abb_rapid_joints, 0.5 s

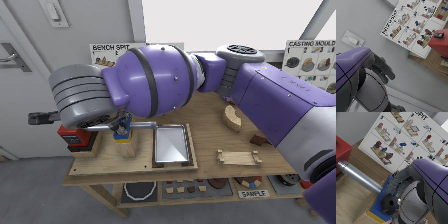R joints 109 19 -84 121 51 -111 108, 447 7 176, 1 1 -100, 96 -27 1, 24, tips -1 29 121, 26 67 125, 6 70 125, -10 43 56. L joints 56 84 -19 116 84 -47 -17, 517 329 253, 41 9 -91, -71 66 -26, 53, tips 15 -13 124, 21 -81 126, 4 -81 125, -12 -81 122. Torso joints 429. Base. Head -22 45. Camera 163 -30 493, 65 -26 -71, -37 -93 0
T_ROB_R: MoveAbsJ [109.2,18.8,-83.7,120.7,50.7,-111.3,108.2], vmax, fine, tool0;
T_ROB_R: g_MoveTo 24.5;
T_ROB_R: Set_thumb [-1.1,29.0,121.0];
T_ROB_R: Set_index [26.3,67.4,124.6];
T_ROB_R: Set_middle [6.2,69.5,124.8];
T_ROB_R: Set_ring [-10.0,42.7,55.7];
T_ROB_L: MoveAbsJ [55.7,83.9,-18.9,116.1,84.3,-47.0,-17.1], vmax, fine, tool0;
T_ROB_L: g_MoveTo 53.1;
T_ROB_L: Set_thumb [15.0,-12.7,124.3];
T_ROB_L: Set_index [21.4,-80.7,125.6];
T_ROB_L: Set_middle [4.0,-80.9,125.0];
T_ROB_L: Set_ring [-12.2,-81.1,122.1];
Set_torso [428.8];
Set_base [0.0,0.0,0.0];
Set_head [-21.6,45.4];

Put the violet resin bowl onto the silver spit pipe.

T_ROB_R: MoveAbsJ [110.0,18.7,-83.7,120.5,51.9,-111.4,108.4], vmax, fine, tool0;
T_ROB_R: g_MoveTo 43.5;
T_ROB_R: Set_thumb [14.0,17.8,124.4];
T_ROB_R: Set_index [23.9,75.9,124.8];
T_ROB_R: Set_middle [6.2,76.3,125.4];
T_ROB_R: Set_ring [-10.0,40.7,64.3];
T_ROB_L: g_MoveTo 53.4;
T_ROB_L: Set_thumb [14.6,-13.2,124.3];
T_ROB_L: Set_index [21.4,-80.2,125.5];
T_ROB_L: Set_middle [4.0,-81.2,125.0];
T_ROB_L: Set_ring [-12.2,-80.9,122.1];
Set_base [-0.1,0.1,0.0];
